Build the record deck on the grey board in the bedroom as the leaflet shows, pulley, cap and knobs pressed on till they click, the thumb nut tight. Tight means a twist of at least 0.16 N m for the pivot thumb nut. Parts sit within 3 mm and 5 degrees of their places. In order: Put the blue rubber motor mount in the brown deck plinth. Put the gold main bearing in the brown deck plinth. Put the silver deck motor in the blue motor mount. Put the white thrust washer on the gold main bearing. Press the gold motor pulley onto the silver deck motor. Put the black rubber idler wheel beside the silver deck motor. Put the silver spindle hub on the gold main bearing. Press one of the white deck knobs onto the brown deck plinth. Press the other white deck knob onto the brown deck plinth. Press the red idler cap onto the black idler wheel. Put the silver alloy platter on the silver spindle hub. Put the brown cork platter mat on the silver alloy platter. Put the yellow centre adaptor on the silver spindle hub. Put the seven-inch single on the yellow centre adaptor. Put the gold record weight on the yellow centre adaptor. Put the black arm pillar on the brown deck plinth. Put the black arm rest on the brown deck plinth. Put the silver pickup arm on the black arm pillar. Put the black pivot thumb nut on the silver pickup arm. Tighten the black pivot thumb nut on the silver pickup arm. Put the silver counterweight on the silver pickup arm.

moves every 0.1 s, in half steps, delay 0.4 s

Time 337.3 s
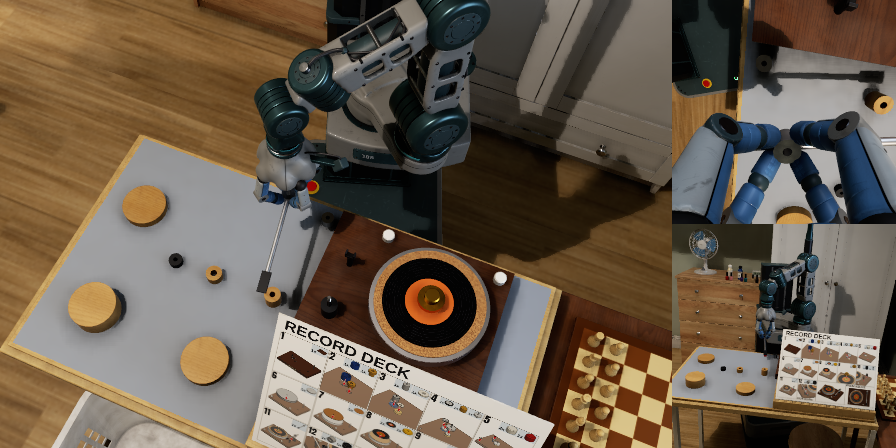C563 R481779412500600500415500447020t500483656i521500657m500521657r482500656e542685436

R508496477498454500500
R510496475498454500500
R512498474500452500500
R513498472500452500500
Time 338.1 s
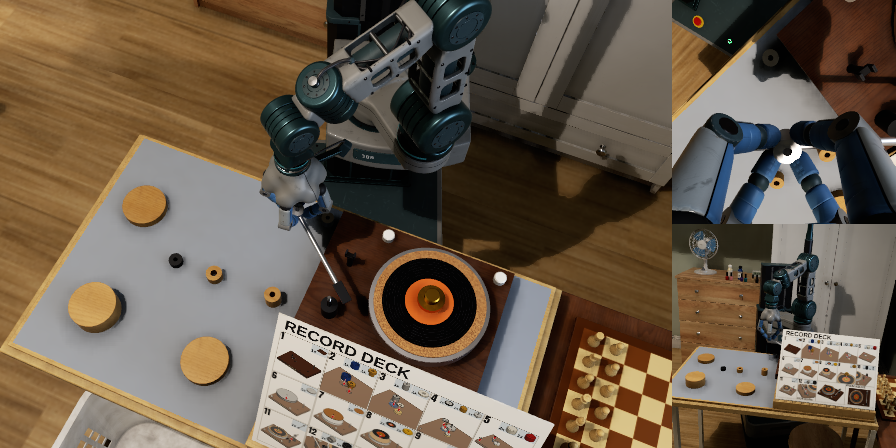C563 R485778402500600500470500405020t500483656i521500657m500521657r482500656e543685436

R510500475498454500500
R510498475498452500500
R510500473500452500500
R510500473500452500500
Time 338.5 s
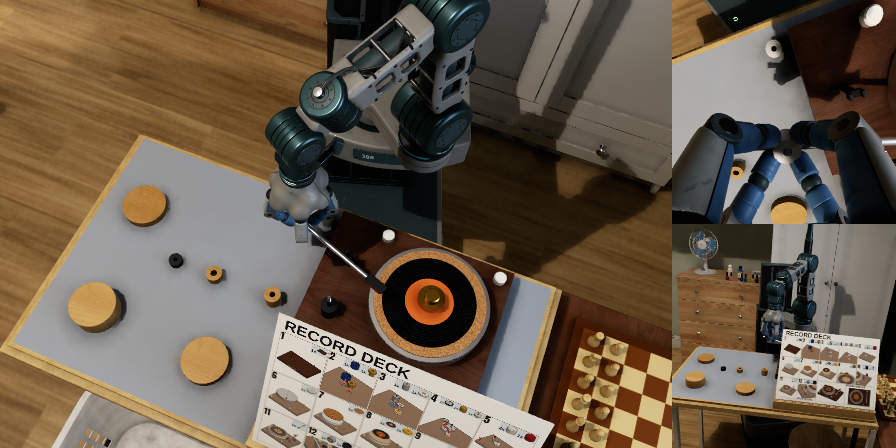C563 R487777395500600500510500401020t500483656i521500657m500521657r482500656e542686435

R510502473500452500500t500510495i476501487m500476486r517501491
R510502473500452500500i476501487r517501491
R510500473498454500500i476501487r517501491
R508500475498454498500i476501487r516501492
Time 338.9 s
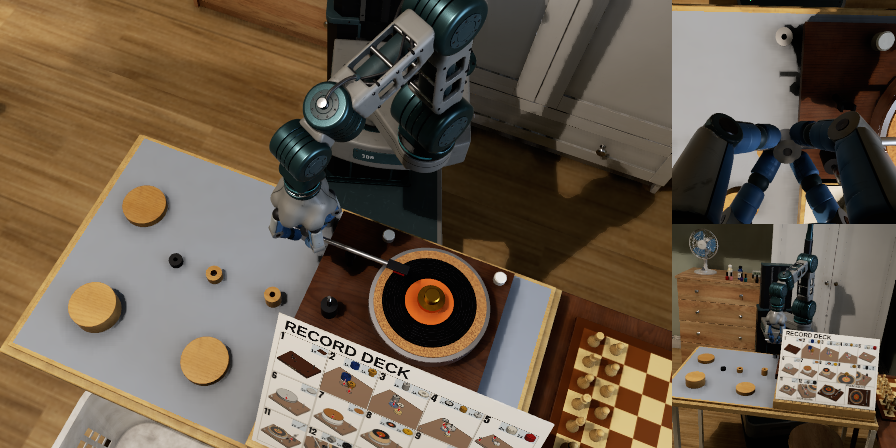C563 R489777391500600500540499408020t500483656i521500657m500521657r482500656e541686433

R510500475500452498500i476501487r516501492e498506486
R510500475500452500500i476501487r516501492
R510500473500452500500i476501487r516501492
R506500473500452500500i476501486r516501491
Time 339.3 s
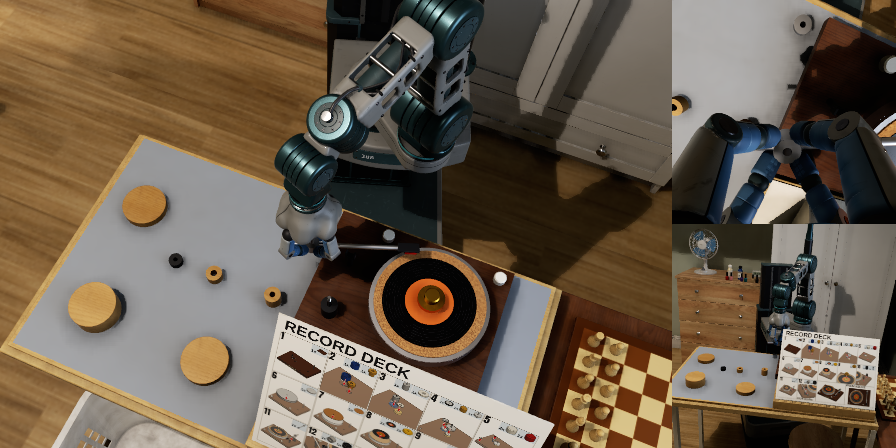C563 R492778384501600500572499431020t500482656i521500657m500521657r482500656e539686431

R509500471500452500500i476501486r516501491
R512500474498454500500i476501486r516501491
R510500475498454500500i476501487r516502492
R508500475500452500500i476501487r516502492
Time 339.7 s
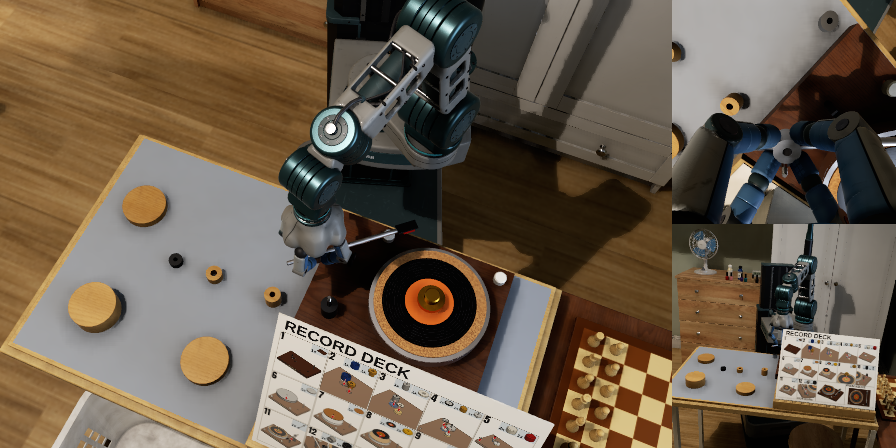C563 R493778379501600501592499461020t500482656i521500657m500521657r482500656e539687428

R510498473500452500500i476502487r516502492
R510500473500452500500i476502487r516502492
R510502475500454500500i476502487r516502492
R510506475500456500500i476502486r516502492
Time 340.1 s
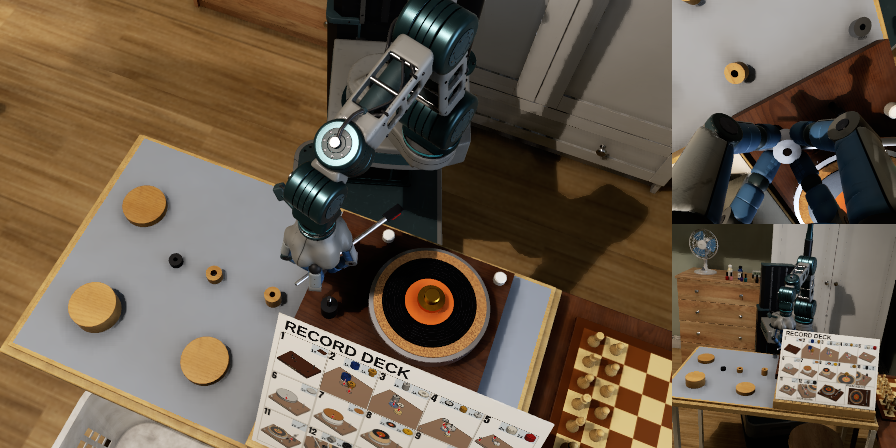C563 R495778373501600501600499495020t500482656i521500657m500521657r482500656e537687426

R510514475500472500500i476502486r516502492
R510520475i476502486r516502492
R509518481i476502486r516502492
R505512491498500500500i476502486m500475486r516502492
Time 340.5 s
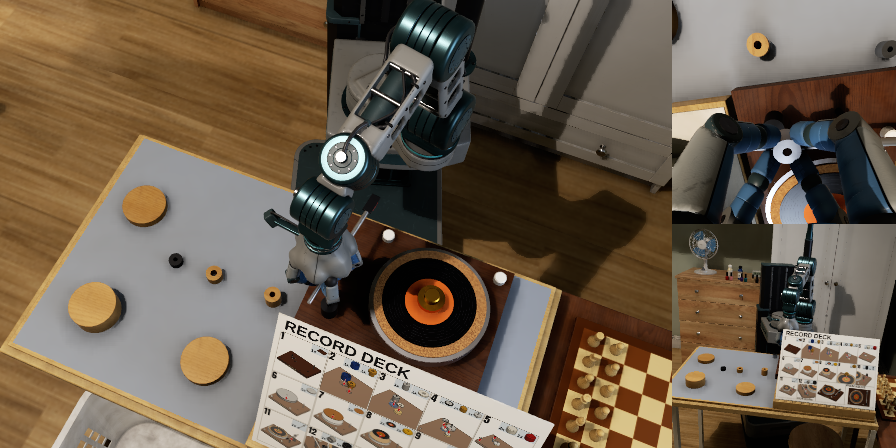C563 R498778367500600501595499530020t500482656i521500657m500521657r482500656e536688423

R503504496i476502486r516502492
Ri476502486r516502492
R500500500i476502486r516502492
Ri476502486r516502492
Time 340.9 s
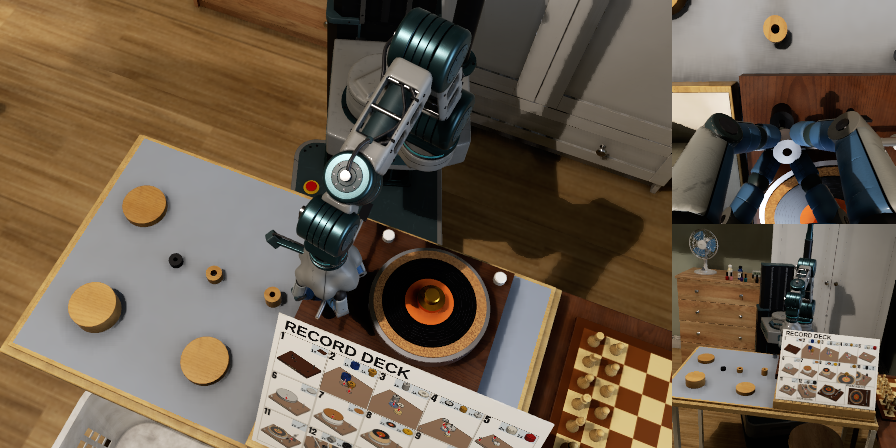C563 R500782363500600501593499538020t500482656i521500657m500521657r482500656e535689419

R500500500502500498500i476502486r516502492
R498504498504500499500i476502486r516502492
R496508497509500497500i476502486r516502492
R498510498i476502486r516502492
R500510498i476502486r516502492
R502510500i476502486r516502492
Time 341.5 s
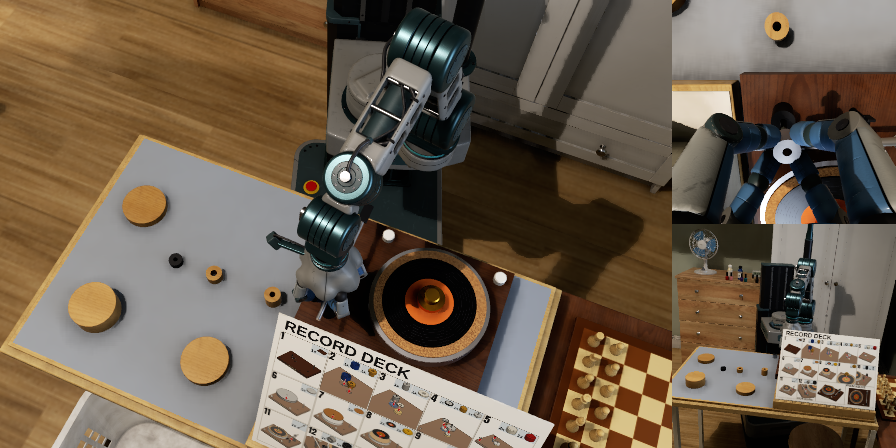C563 R500782363501600501592499538020t500482656i521500657m500521657r482500656e535689419

R502512502i476502486r516502492
R500512502i476502486r515502492
R500510502i476502486r515502492
R500510500i476502486r515502492
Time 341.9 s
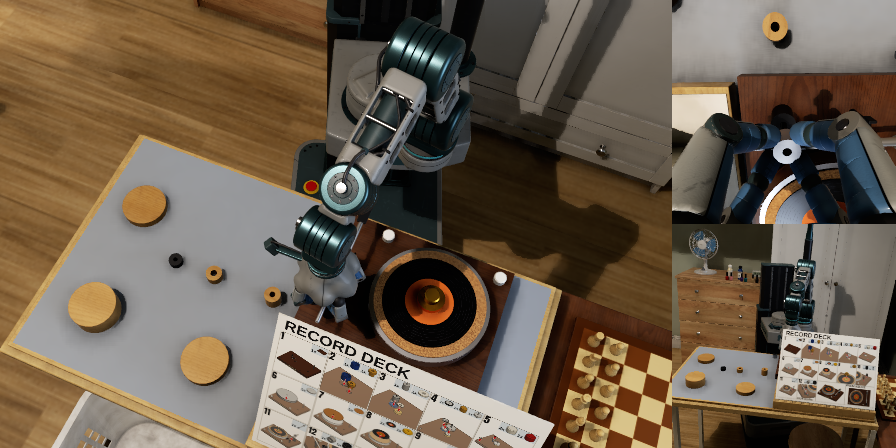C563 R500784362502600505593496538020t500482656i521500657m500521657r482500656e533691416

R500510500i476502486m500475485r515502492
R500510500i476502486r515502492
R500510500i476502486r515502492
R500510500i476502486r515502492
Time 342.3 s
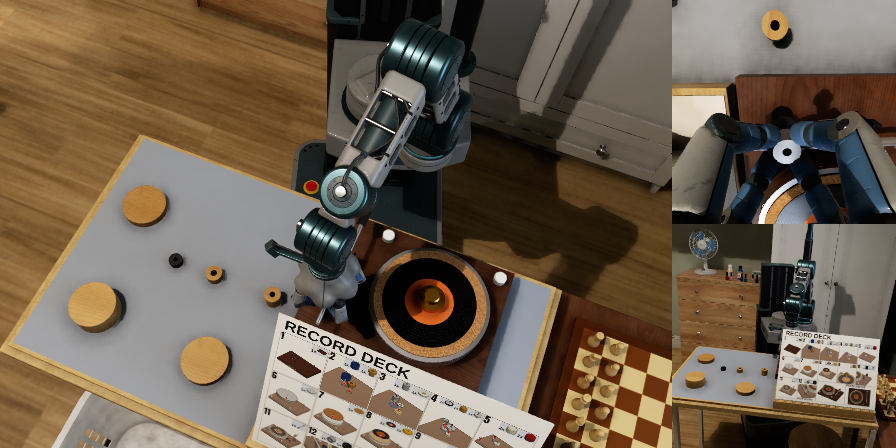C563 R500787362502600505592497538020t500482656i521500657m500521657r482500656e533691415

R500510500t500509496i476502486r515502493
R502510500i476502486r515503493
R502510500i476502486r515503493
R500508500i476502486r515503492
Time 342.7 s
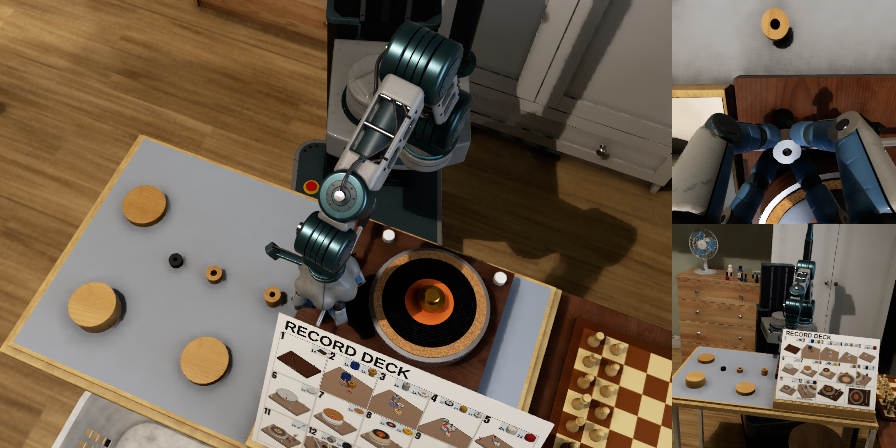C563 R500789362502600505592496538020t500482656i521500657m500521657r482500656e532691414

R500510498i475502486r515503492
R498510498i475502486r515503492
R498510500i475502486r515503493
Ri475502486r515503493
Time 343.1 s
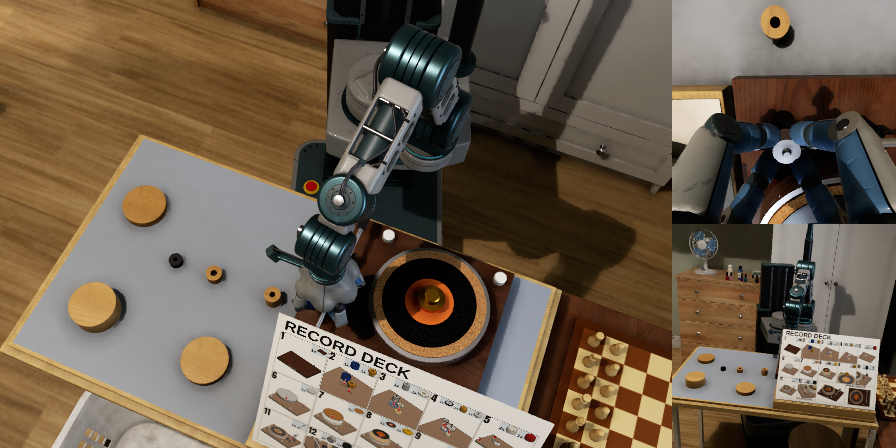C563 R500791362502600505592496538020t500482656i521500657m500521657r482500656e532692413

R500500500i475502486r515503493
Ri475502485r515503492
Ri475502485r515503492
Ri475503485r515503492
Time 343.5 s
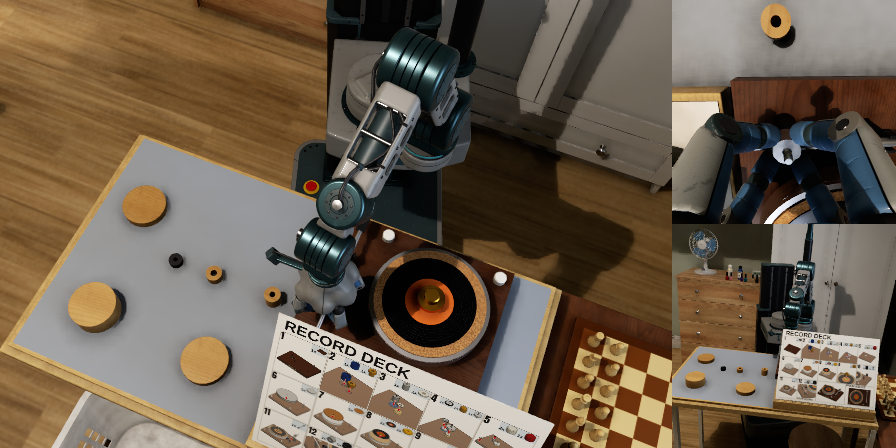C563 R499793362502600505592496538020t500482656i521500657m500521657r482500656e531692412

Ri475503486r515503493
Ri475503486r515503493
Rt500509496i477502487m500477487r513502493
Rt500504498i489501495m500489495r506501497
Rt500499500i501500500m500501500r499500500
Rt500497500i503500500m500503500r497500500
Rt500496500i504500500m500504500r496500500
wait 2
Rt500497501r497500501
R500498500t500497501r497500501
R500480500t500497501r497500501
R498454500t500496500i502500500m500502500r496500500
R474450510500502500500t500495500i504500500m500504500r495500500
R442464523500508500500
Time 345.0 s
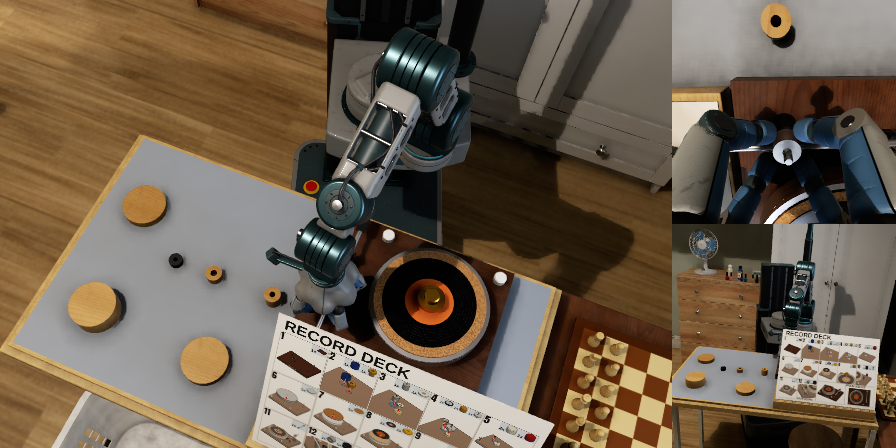C563 R500793362502600505592496538029t500477656i526500657m500526657r478500657e531692412

R416488533500514500500
R407506536498516502500
R405516538498516502500
R407518540500516502500
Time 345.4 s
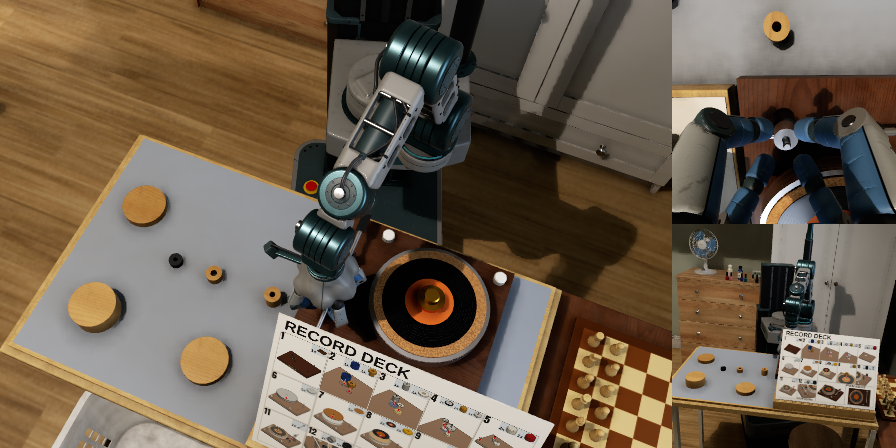C563 R498786363502600505593497538036t500473657i527500657m500527657r473500657e532691415

R405518540500516502500
R403518540498516502500
R403520540498518502500
R403522540498518502500
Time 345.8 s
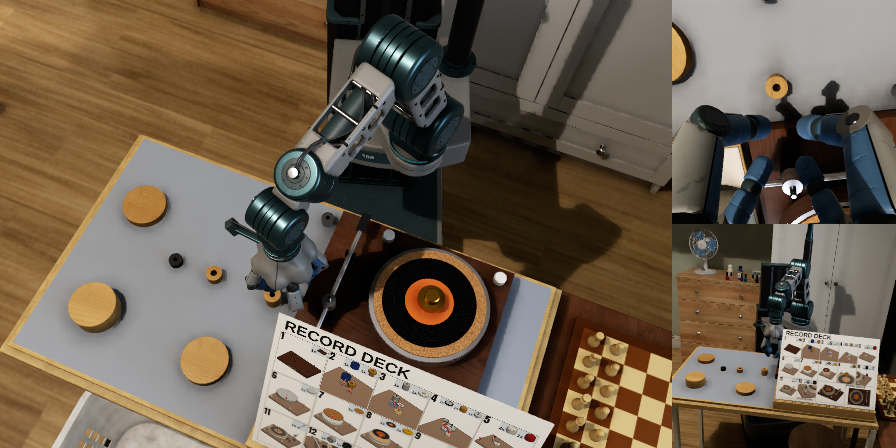C563 R479786370502600503596498527040t500470657i529500657m500530657r471500657e523691416

R403524536498516502500
R402522533498516502500e432526497
R408522534500516502500
R417524538500514502500
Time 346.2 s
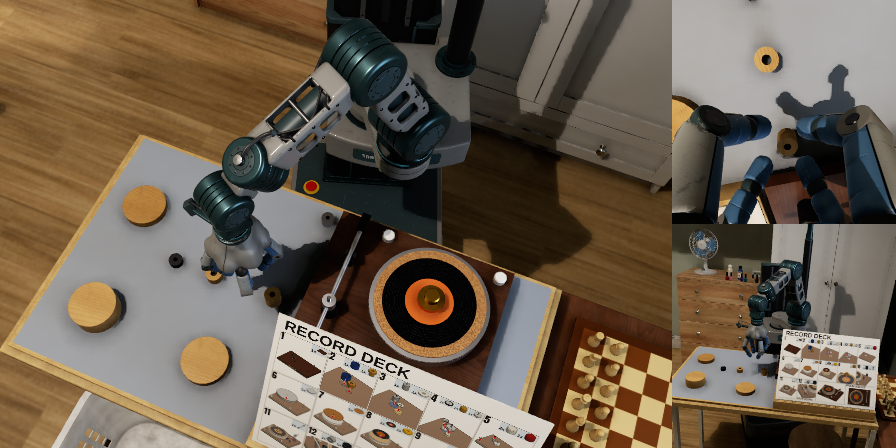C563 R459790379501600502599498515040t500470657i530500657m500530657r471500657e510693415

R428530533498512502500
R443534526498508502500
R461534514
R472532508
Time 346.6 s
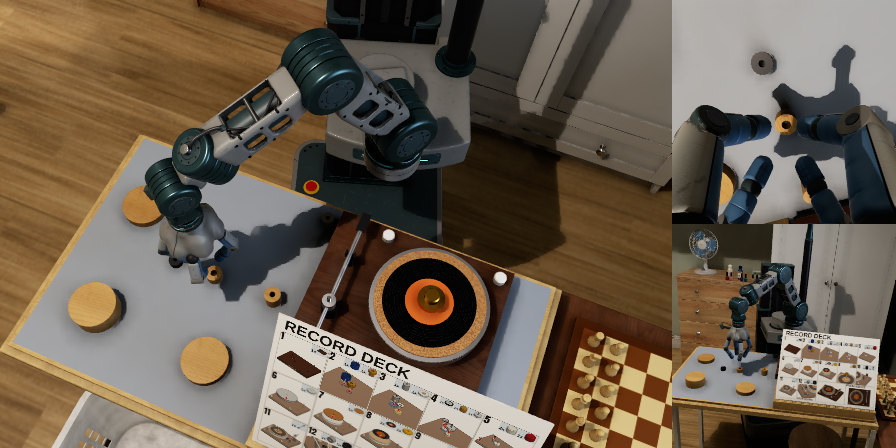C563 R438795386501600501600499503040t500470657i530500657m500530657r471500657e495698415

R483526505
R491516503
R498506500
hold
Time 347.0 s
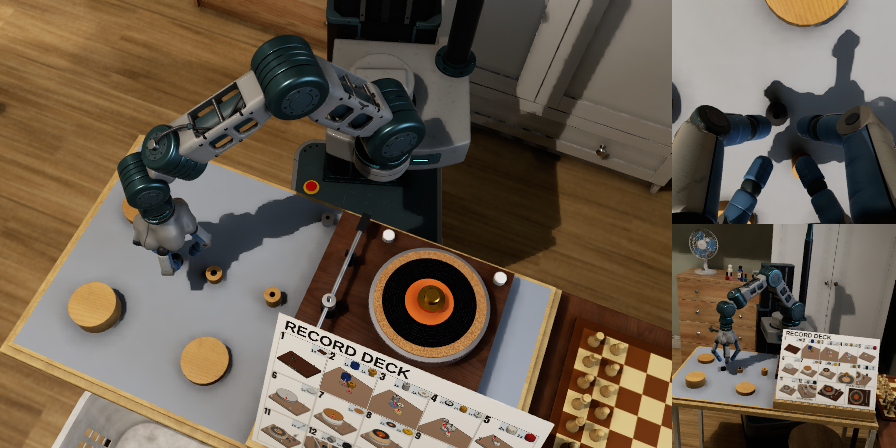C563 R426802392501600500600499497040t500470657i530500657m500530657r471500657e484702416

hold
R498516500
R496534499
R496538497
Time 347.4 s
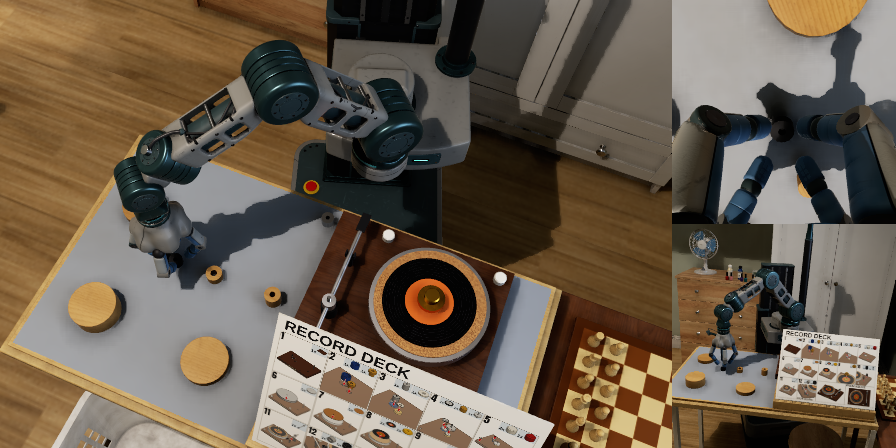C563 R423805392501600500600499498040t500470657i530500657m500530657r471500657e481704415

R498532498
R500518500
hold
hold
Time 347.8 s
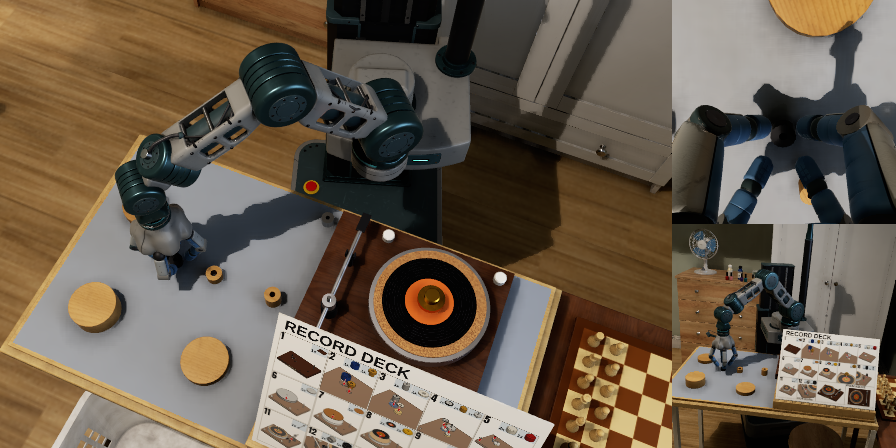C563 R423809392501600500600499498040t500470657i530500657m500530657r471500657e479705415

Rt500505500i495500500m500494500r505500500
Rt500511500i489500500m500488500r511500500
Rt500511500i489500500r511500500
Rt500502499i496500499m500496499r504500499
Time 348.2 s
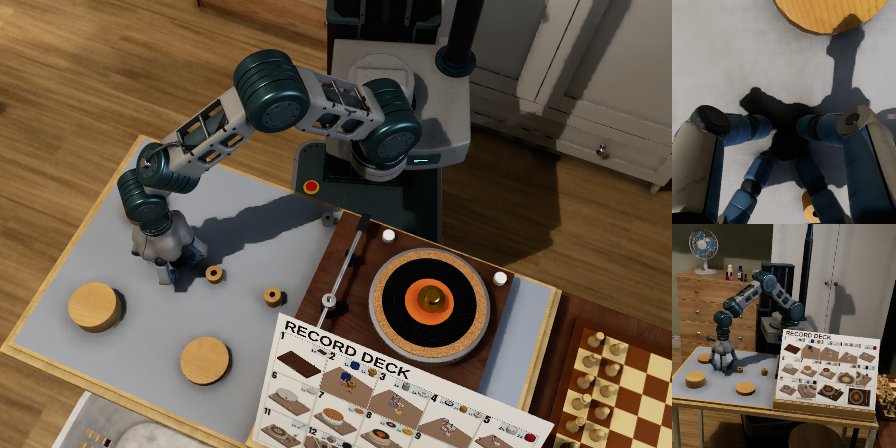C563 R423813392501600500600499498040t500470657i530500657m500530657r471500657e478707414

Rt500504497i492500496m500492496r508500496
Rt500508495i487500493m500487492r513500493
Rt500509496i486500493m500486493r514500493
Ri487500494
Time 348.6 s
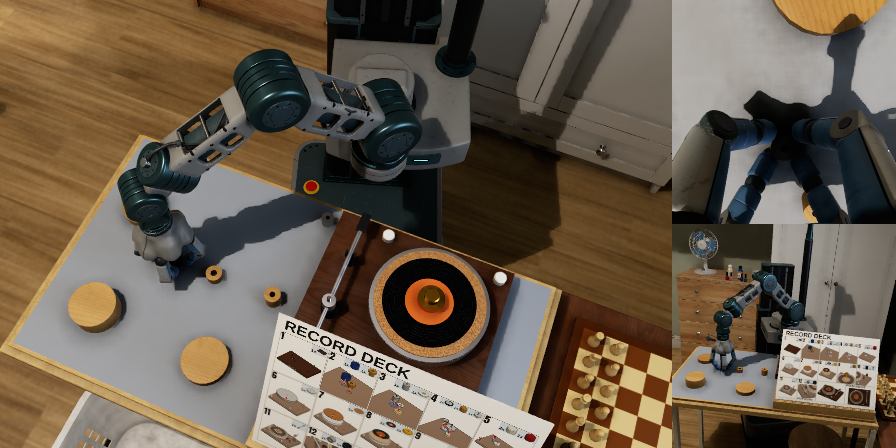C563 R423813392500600500600500498027t500477657i524500657m500523658r477500657e478707414

Rr512500494
hold
hold
R504476499
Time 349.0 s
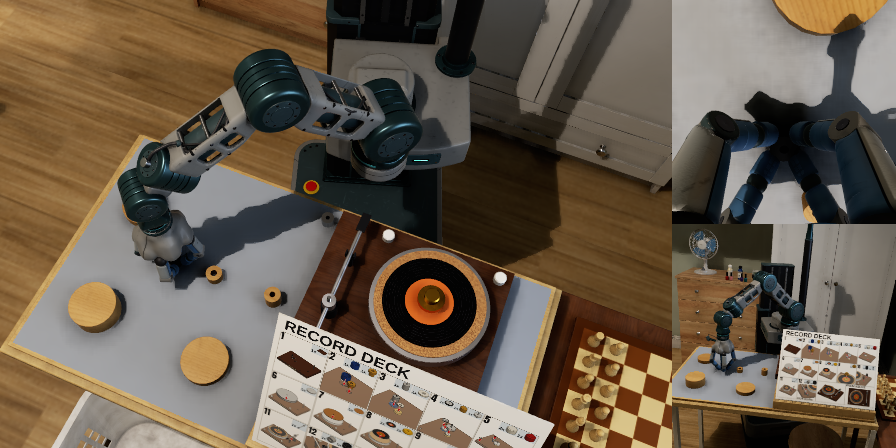C563 R423813392500600500600500498021t500480656i520500656m500520656r480500656e478707414

R515450496
R541440486
R568446476
R586456469
R592464468
R594468466
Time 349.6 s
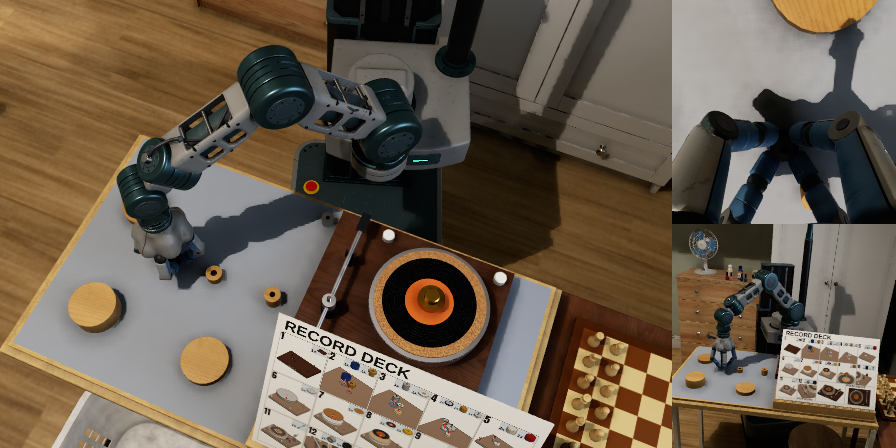C563 R424808392500600500600500497021t500480656i520500656m500520656r480500656e480705415

R595470462
R593468460e575486501
R591466462
R592466466500498498500
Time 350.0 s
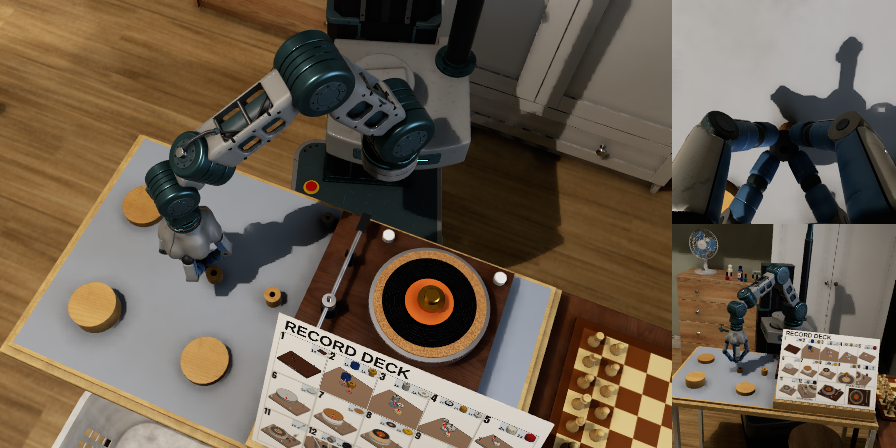C563 R441798386500600500600500498021t500480656i520500656m500520656r480500656e496697415

R594466468
R596468466
R599468465
R590470465
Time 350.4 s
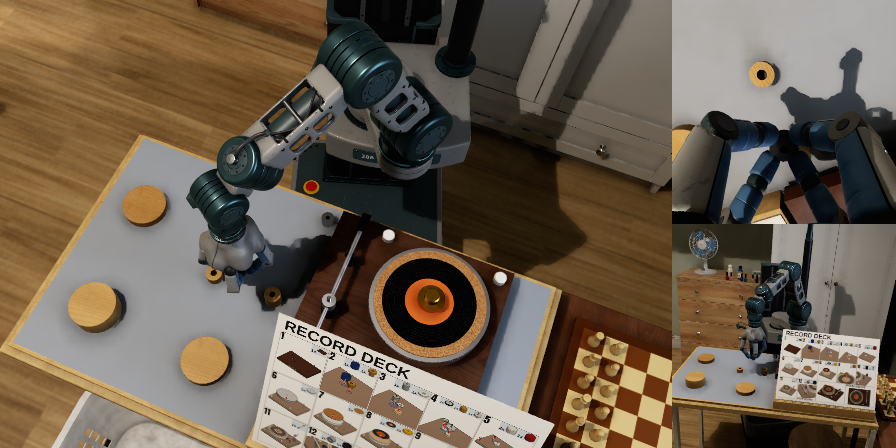C563 R460792378500600500600500497021t500480656i520500656m500520656r480500656e512693416

R578472468
R567480472
R558488479
R543504484
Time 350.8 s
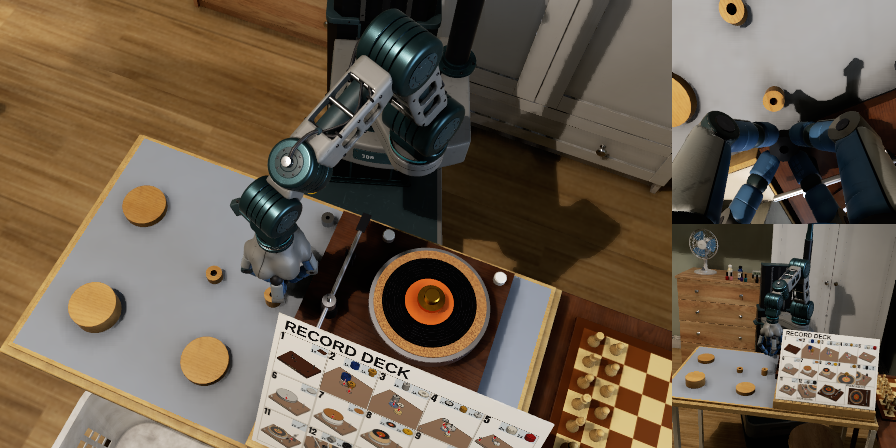C563 R481784370500600500600500498021t500480656i520500656m500520656r480500656e526690419

R528516490
R515518494
R507512495
R503506496
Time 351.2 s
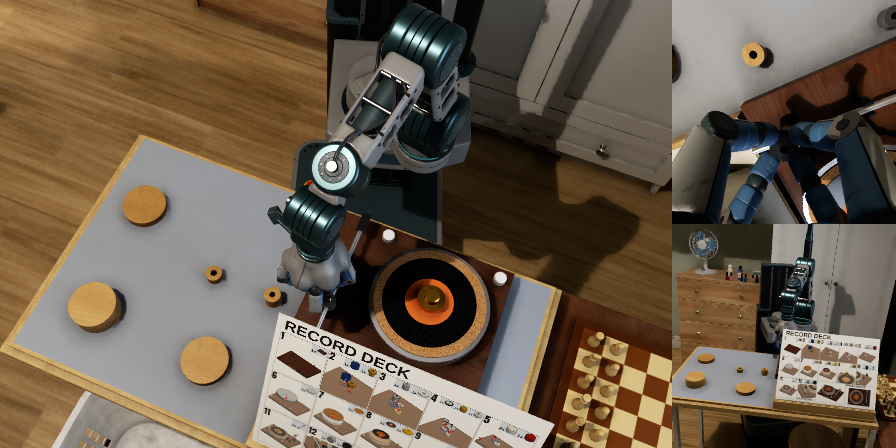C563 R496780365500600500600500498021t500480656i520500656m500520656r480500656e534689420

hold
hold
hold
R498502502
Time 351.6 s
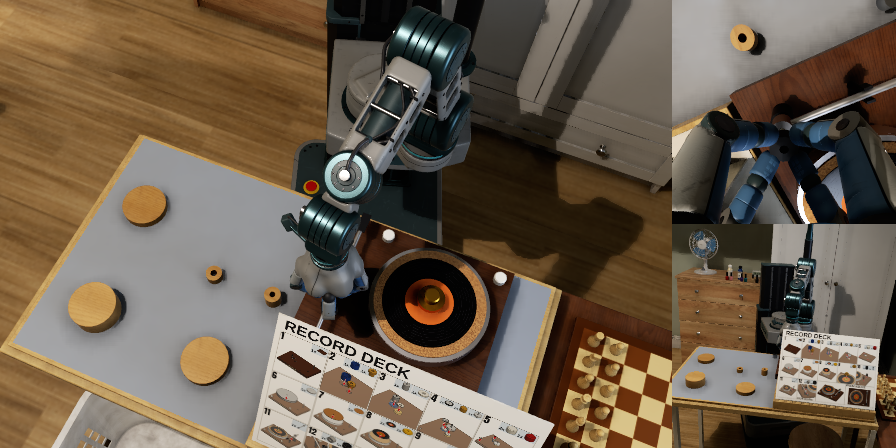C563 R500783363501600500600499498021t500480656i520500656m500520656r480500656e535689419

R498506502
R498508502
R498510500
R498510500
R498510498
